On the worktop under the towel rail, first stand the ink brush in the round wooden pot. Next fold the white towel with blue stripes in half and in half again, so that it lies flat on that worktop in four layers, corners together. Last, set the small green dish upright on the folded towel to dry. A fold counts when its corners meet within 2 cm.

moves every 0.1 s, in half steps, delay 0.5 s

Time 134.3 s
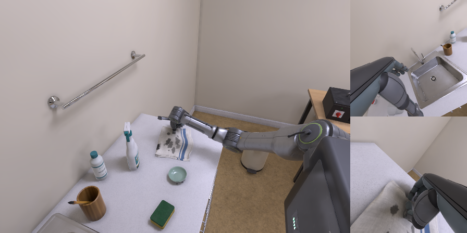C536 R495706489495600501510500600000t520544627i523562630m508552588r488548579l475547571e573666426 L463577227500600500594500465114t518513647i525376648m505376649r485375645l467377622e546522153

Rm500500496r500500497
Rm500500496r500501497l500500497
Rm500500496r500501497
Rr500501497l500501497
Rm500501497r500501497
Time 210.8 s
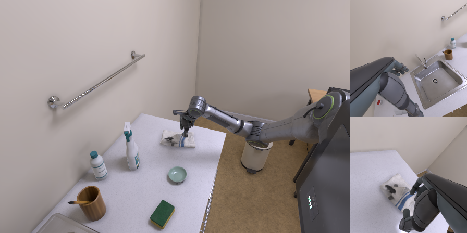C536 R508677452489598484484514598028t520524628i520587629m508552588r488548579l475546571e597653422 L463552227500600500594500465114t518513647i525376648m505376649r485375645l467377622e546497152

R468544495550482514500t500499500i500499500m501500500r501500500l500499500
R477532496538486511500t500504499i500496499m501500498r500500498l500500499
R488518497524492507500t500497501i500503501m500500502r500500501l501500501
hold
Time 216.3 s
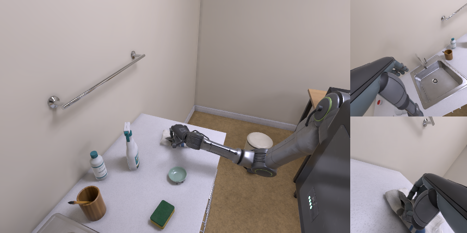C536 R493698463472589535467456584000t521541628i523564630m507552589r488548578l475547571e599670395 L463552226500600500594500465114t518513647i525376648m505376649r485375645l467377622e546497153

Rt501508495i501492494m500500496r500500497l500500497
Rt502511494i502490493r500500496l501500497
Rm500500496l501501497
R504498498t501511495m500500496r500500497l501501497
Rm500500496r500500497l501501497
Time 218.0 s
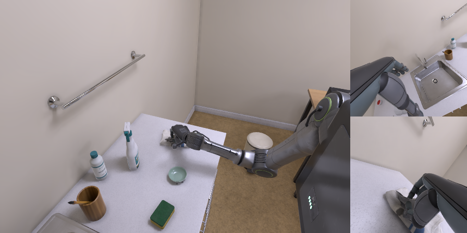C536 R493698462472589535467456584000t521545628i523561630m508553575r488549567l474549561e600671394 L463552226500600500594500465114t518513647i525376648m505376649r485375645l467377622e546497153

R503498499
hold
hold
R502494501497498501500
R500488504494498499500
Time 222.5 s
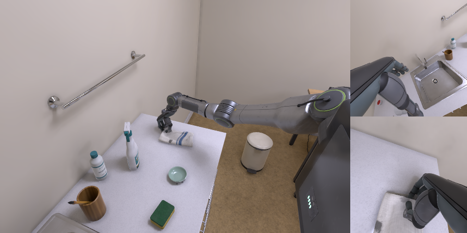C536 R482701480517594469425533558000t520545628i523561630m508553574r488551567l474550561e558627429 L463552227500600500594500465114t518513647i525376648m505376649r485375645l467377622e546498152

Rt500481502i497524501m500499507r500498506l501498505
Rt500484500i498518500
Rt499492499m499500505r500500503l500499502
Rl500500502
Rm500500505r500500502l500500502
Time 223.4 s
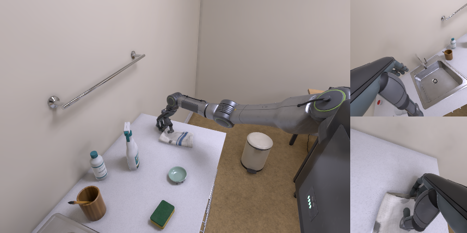C536 R482701480517594469425532558025t520525628i520586629m507552585r488548574l474547567e558627429 L463552227500600500594500465114t518513647i525376648m505376649r485375645l467377622e546498152

R500494500r500500501
R500494500l501499501
hold
R501494498
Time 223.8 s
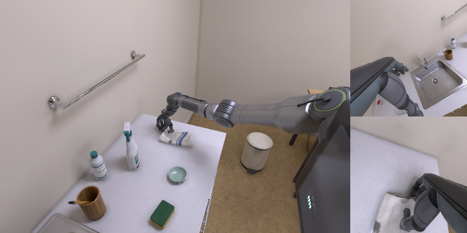C536 R482701480517594469425532558026t519525628i520586629m508552589r488548577l474547569e558627429 L463552227500600500594500465114t518513647i525376648m505376649r485375645l467377622e546498152

R501494498
R498494499
hold
hold
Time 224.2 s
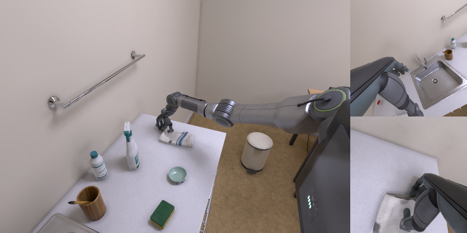C536 R481701480517594469425532558026t519525628i520586629m508552589r488548579l475547571e557627429 L463552227500600500594500465114t518513647i525376648m505376649r485375645l467377622e546498152

R502496497
hold
hold
hold
hold
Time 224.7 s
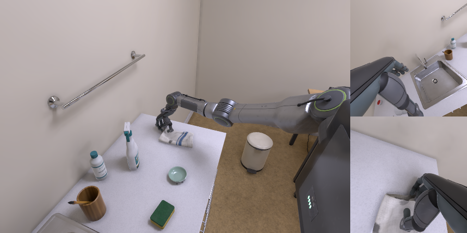C536 R481700480517594469425532558026t519525628i520586629m508552589r488548579l475546571e556626429 L463552227500600500594500465114t518513647i525376648m505376649r485375645l467377622e546498152

hold
R504496498
hold
hold
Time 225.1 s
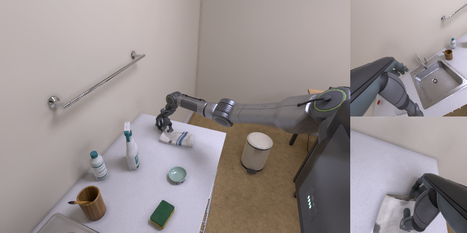C536 R481700480517594469425533558026t519525628i520586629m508552589r488548579l475546571e556626429 L463552227500600500594500465114t518513647i525376648m505376649r485375645l467377622e546498152

hold
R502490497502500501500
R504480498504500505500
R506466501507498509500
R518458506507498511500
R536454517507494511500
R558456528507492511500
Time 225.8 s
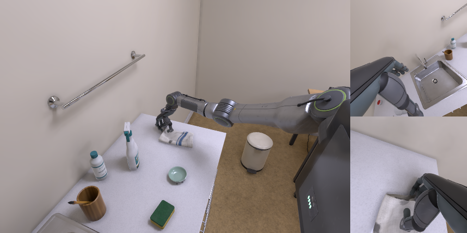C536 R481700480517594469425532558026t519525628i520586629m508552589r488548579l475546571e557626429 L463552227500600500594500465114t518513647i525376648m505376649r485375645l467377622e546498152

R578460542506488510500
R591466547505486508500
R600474550503484507500
R602482547501486505500
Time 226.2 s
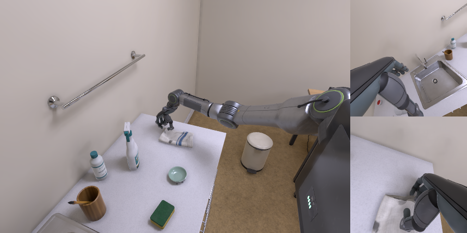C536 R482695481512596473423526559026t519525628i520586629m508552589r488548579l475546571e563630431 L463552227500600500594500465114t518513647i525376648m505376649r485375645l467377622e546498152

R606494540500488504500
R609506532499488502500
R609514528500488500500
R602516524500490500500
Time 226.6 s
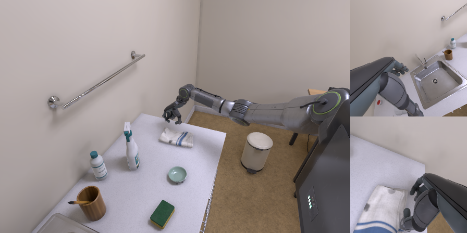C536 R495688489509597478418519554026t519525628i520586629m508552589r488548579l475546571e579631436 L464552227500600500594500465114t518513647i525376648m505376649r485375645l467377622e545498152

R582512519500492500500
R558508512
R532504505
hold
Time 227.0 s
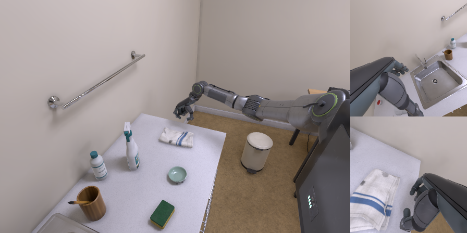C536 R513688496508597479414517547026t519525628i520586629m508552589r488548579l475546571e595628442 L464552227500600500594500465114t518513647i525376648m505376649r485375645l467377622e546498152

hold
hold
hold
R501498494499492502500
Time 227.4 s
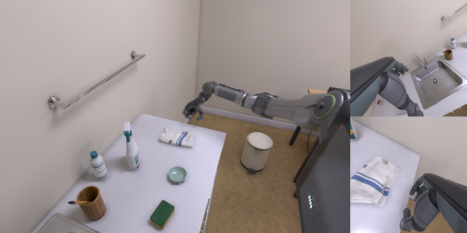C536 R527690500509598480412517543026t519525628i520586629m508552589r488548579l475546571e606627444 L464552227500600500594500465114t518513647i525376648m505376649r485375645l467377622e546497152

R502498489500486504500
R500498484501472510500
R500498481503462514500
R497498477504450521500
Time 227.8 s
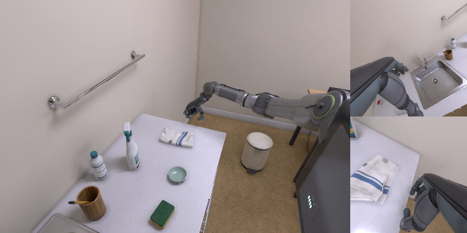C536 R527691500509597480412517543026t519525628i520586629m508552589r488548579l475546571e608627444 L463552227500600500594500465114t518513647i525376648m505376649r485375645l467377622e546497153

R497496475508444526500
R493492477511442532500
R491486480513444536500
R488482488518446541500
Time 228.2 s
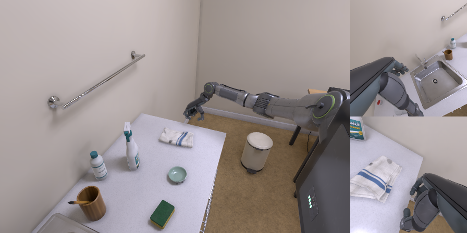C536 R527691498508598481407514533026t519525628i520586629m508552589r488548579l475546571e608627444 L464552227500600500594500465114t518513647i525376648m505376649r485375645l467377622e546497152

R485478494523450544500
R484472500527454549500
R484468504530458551500
R482464510536464552500
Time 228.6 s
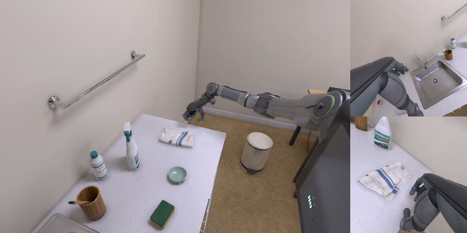C536 R526691495498599487400498501026t519525628i520586629m508552589r488548579l475546571e609627444 L464552227500600500594500465114t518513647i525376648m505376649r485375645l467377622e546497152

R483460518540470554500
R484456523543476553500
R487450530546482555500
R488446535549488555500
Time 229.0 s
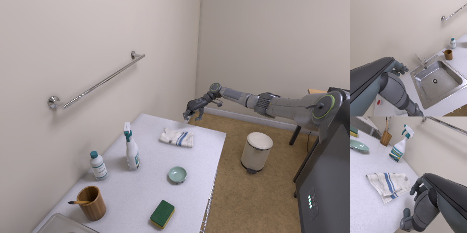C536 R522688494477597495407477473026t519525628i520586629m508552589r488548579l475546571e609626444 L464552227500600500594500465114t518513647i525376648m505376649r485375645l467377622e546497152

R493444540552494554500
R497446540548498548500
R499452537544502540500
R501464529533504531500
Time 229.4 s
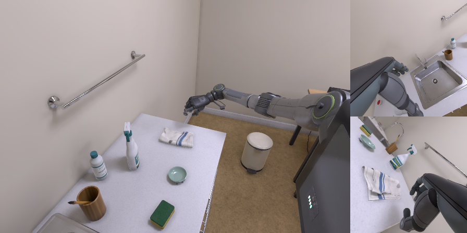C536 R517679499443582510428457446026t519525628i520586629m508552589r488548579l475546571e610626444 L464552227500600500594500465114t518513647i525376648m505376649r485375645l467377622e546497152

R500474519524504522500
R502484508513502513500
hold
hold
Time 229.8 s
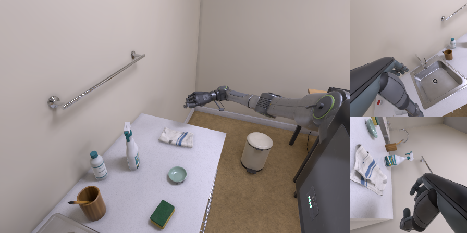C536 R515669507421555528444455430026t519525628i520586629m508552589r488548579l475546571e610626444 L464552227500600500594500465114t518513647i525376648m505376649r485375645l467377622e546497152

hold
hold
hold
R500498496
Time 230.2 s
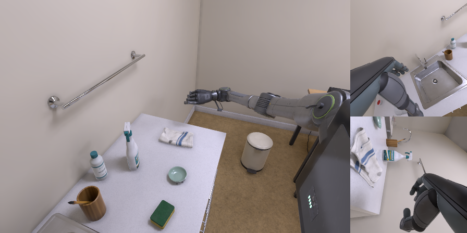C536 R514664511415540536449458425026t519525628i520586629m508552589r488548579l475546571e609626444 L464552227500600500594500465114t518513647i525376648m505376649r485375645l467377622e546497153

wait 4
R500504496e493508500 L502508497e500504504
R500520496e493522500 L502522497e500520504
R499538497e491538499 L502542497e498536503
R501554498e487550499 L502556497e494550499
R501556498e487552499 L502560497e494554499
R502554497e488552500 L503558495e496552500
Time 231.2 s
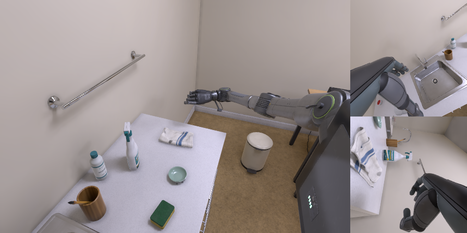C536 R514664511415540536449458425026t519525628i520586629m508552589r488548579l475546571e609626444 L464552227500600500594500465114t518513647i525376648m505376649r485375645l467377622e546497153

R502548497e495550501 L503550495e499548502
R502546497e496550500 L503548495e500546504
R502546497e497550501 L503546495e501544505
R502544497e497550501 L502548497e501544505
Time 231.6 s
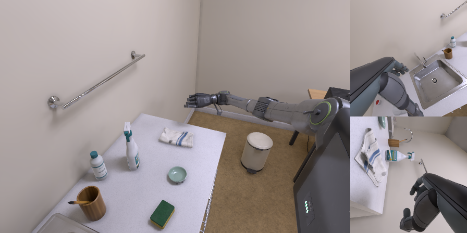C536 R514672511415540536449458425026t519525628i520586629m508552589r488548579l475546571e608632444 L464559227500600500594500465114t518513647i525376648m505376649r485375645l467377622e545503152

R502542497e499548502 L502546497e503542507
R501534498e505546503 L502536497e507538511
Re505532503 L503522495e507524511
hold
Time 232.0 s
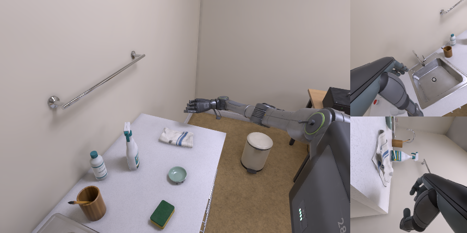C536 R514681511415540536449458425026t519525628i520586629m508552589r488548579l475546571e607641444 L464569227500600500593500465114t518513647i525376648m505376649r485375645l467377622e544513151

R502496497
hold
L500500496
hold
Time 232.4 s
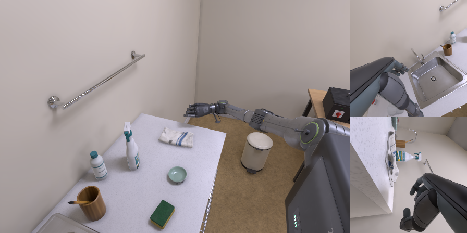C536 R514689511415540536449458425026t519525628i520586629m508552589r488548579l475546571e608649444 L463576227500600500593500465114t518513647i525376648m505376649r485375645l467377622e545521152

hold
R502490497
R501480494
R503468488498498499500
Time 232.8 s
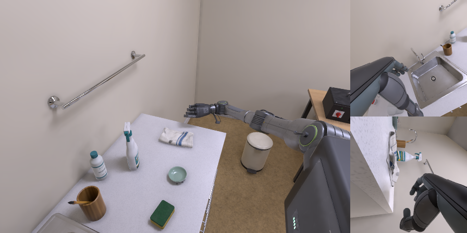C536 R514689510415540536449458425026t519525628i520586629m508552589r488548579l475546571e609651444 L464577227500600500594500465114t518513647i525376648m505376649r485375645l467377622e546522152

R501460479494496494500
R499462462487492487500
R494468443477488479500
R494486424465486470500
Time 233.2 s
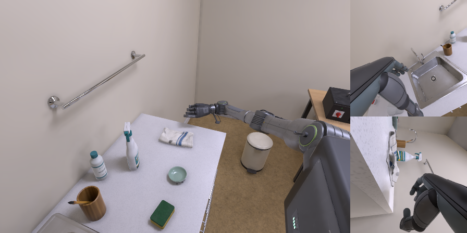C536 R514689510415540536449458425026t519525628i520586629m508552589r488548579l475546571e609651444 L463577227500600500594500465114t518513647i525376648m505376649r485375645l467377622e546522153

R493502414456484460500
R498514410453486451500
R501518412451488445500
R507518418454496440500
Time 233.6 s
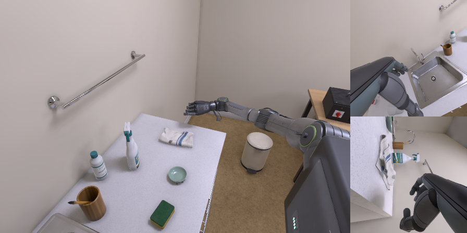C536 R514683506417545531449457426026t519525628i520586629m508552589r488548579l475546571e615649445 L464577227500600500594500465114t518513647i525376648m505376649r485375645l467377622e546522153

R513518424458502438500
R518516434463510436500
R522512443466516436500
R521510452471524436500
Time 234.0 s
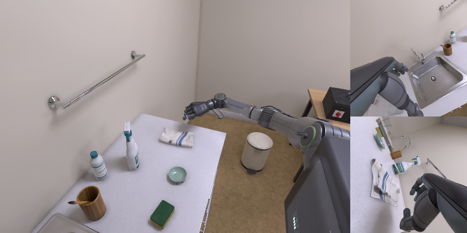C536 R513685491430570510443453433026t519525628i520586629m508552589r488548579l475546571e619647446 L464577227500600500594500465114t518513647i525376648m505376649r485375645l467377622e546522153

R522506459474532438500
R519502467480540439500
R520498475485544442500
R516494481490550447500
